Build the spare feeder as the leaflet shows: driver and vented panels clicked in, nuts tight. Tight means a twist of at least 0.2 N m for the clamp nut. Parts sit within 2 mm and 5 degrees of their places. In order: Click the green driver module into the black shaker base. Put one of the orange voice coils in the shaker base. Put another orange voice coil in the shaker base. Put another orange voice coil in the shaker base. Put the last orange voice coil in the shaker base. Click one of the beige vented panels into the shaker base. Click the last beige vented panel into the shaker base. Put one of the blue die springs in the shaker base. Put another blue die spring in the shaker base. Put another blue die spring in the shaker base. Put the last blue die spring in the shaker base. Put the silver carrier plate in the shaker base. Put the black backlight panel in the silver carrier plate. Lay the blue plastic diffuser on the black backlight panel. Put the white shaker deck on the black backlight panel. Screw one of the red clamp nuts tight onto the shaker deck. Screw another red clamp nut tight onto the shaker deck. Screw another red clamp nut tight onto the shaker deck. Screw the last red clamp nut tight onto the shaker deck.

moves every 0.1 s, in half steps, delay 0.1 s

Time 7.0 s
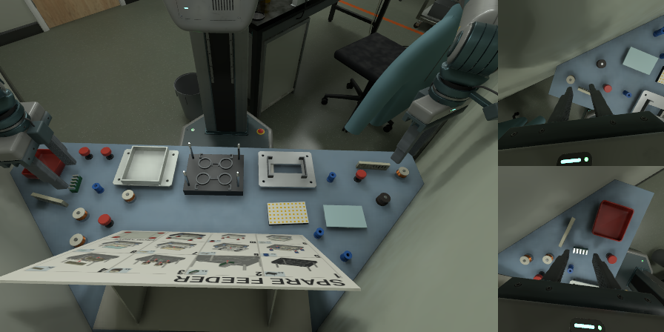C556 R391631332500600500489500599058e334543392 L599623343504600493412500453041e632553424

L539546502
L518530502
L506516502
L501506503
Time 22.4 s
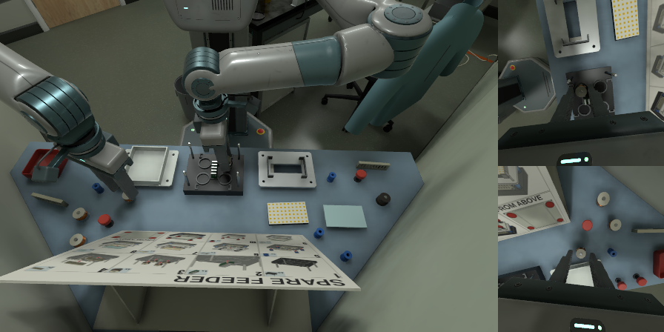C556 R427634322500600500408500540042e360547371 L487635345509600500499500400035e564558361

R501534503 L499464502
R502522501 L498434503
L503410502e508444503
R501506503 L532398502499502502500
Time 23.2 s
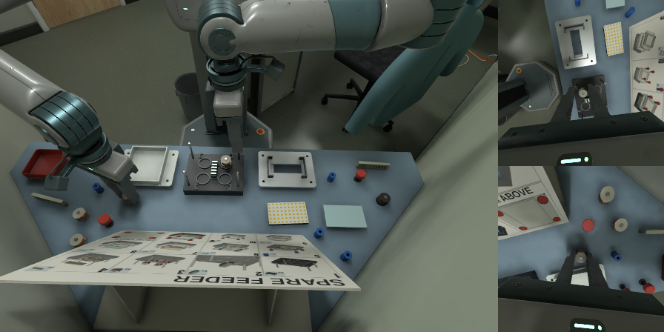C556 R427641322500600500408500540027e361552371 L498614346508600499498499400035e573546364

L645504506501502503487e629510574
L647512507501502503500e626516582
R501494503 L647514507501502503500e617512588
R501482503 L645516506501502503500
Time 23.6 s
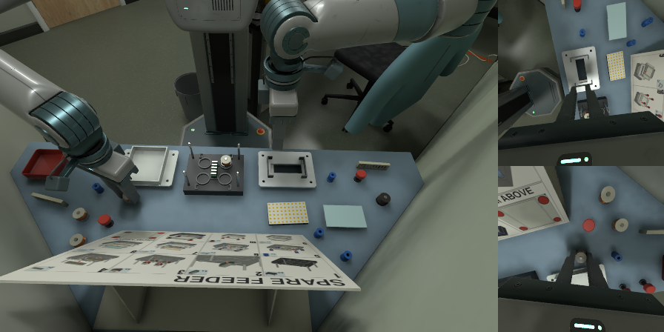C556 R428641322500600500408500540027e361552371 L521615346505600500497500400022e594547376

R502464504 L645516506501502503500
R512436503500506500500e506464499 L645514506501502503500
R527412506500516500500e515448496 L647514507501502503500
R555400511500534500500 L647514507501502503500
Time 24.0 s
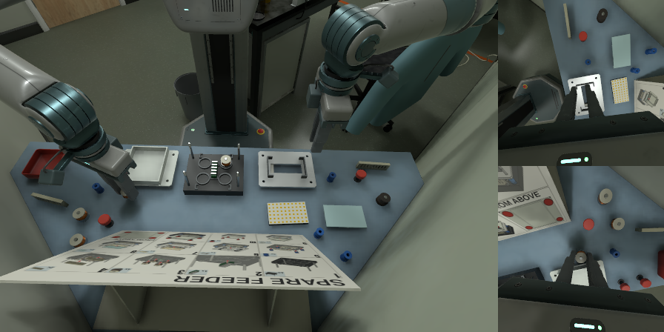C556 R429635322500600500409500541027e360550371 L545618347503600500495500400022e612550392

R584404518500552500500 L645518506501502503500
R610418523500566500500 L644520504501502503500
R625434526500574500500 L642526503499502502500
R635448528500578500500 L631534506499502502500
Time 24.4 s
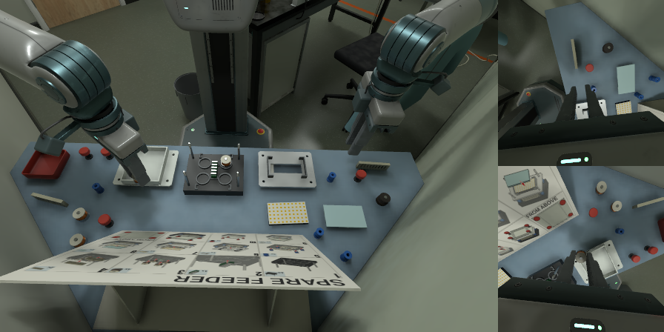C556 R442620325500600500424500566027e368540368 L569621347501600500494500400022e624552409

R638458527500580500500e615462468 L614542506
R641466529501582498500 L579544504
R641478529501580498500 L548542503
R635502528498576499500 L522530503
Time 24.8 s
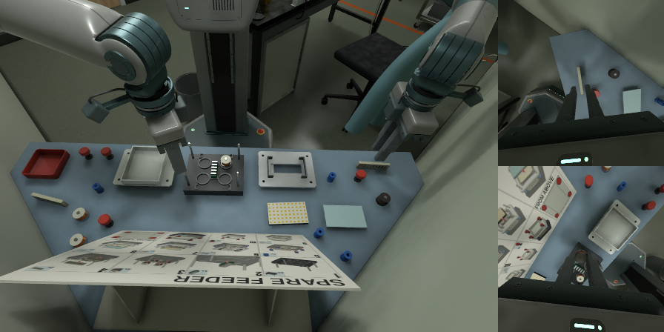C556 R465613329499600500461499592027e386534363 L586628348499600500493500400022e630555420

R625532526498570499500 L506518502
R594566522498554499500
R560588514499536497500
R528584509
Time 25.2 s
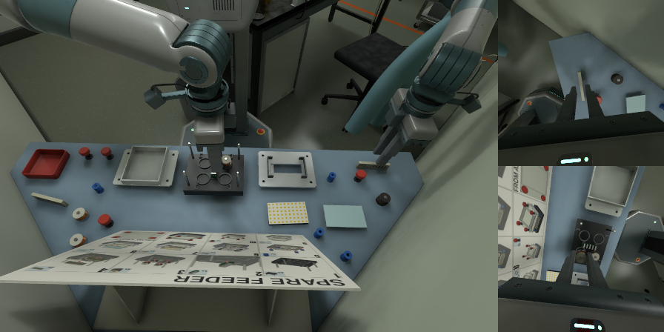C556 R485619333499600501496499600027e404534360 L588631348500600500493500400022e631557422

R509566504
R501540503
R499522502 L499496502
hold
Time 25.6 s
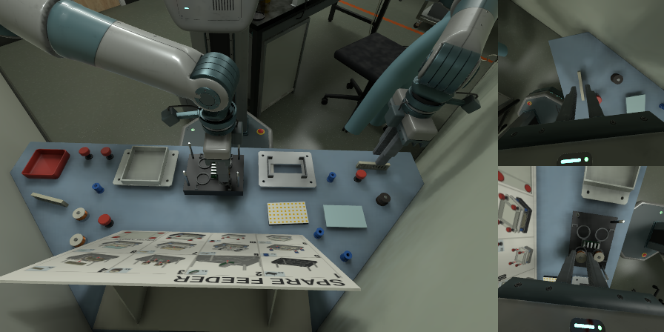C556 R487630333500600500502500600027e408542358 L588631348500600500493500400022e631557421

hold
hold
R498498503
hold
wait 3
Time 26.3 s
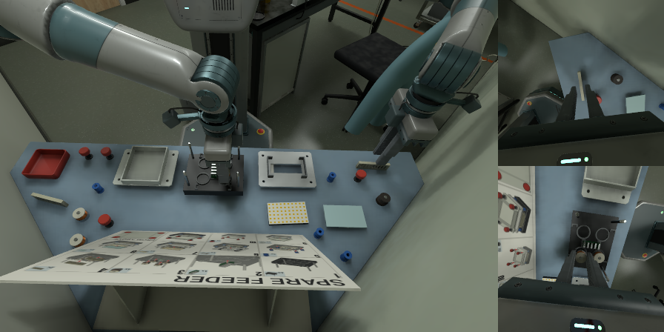C556 R487631333500600500501500600027e408543358 L588631348500600500493500400022e631557422

R496496502 L496496502
hold
hold
L496498502
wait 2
R500500500
R500504500
R500510500
R500514500
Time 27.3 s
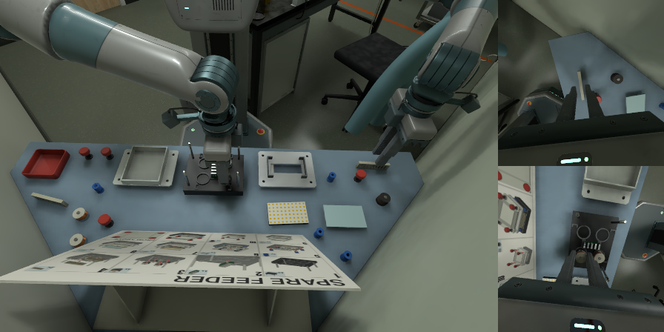C556 R487631333500600500501500600027e408543358 L588631348500600500493500400022e631557421

R499516502
R499516502
hold
hold
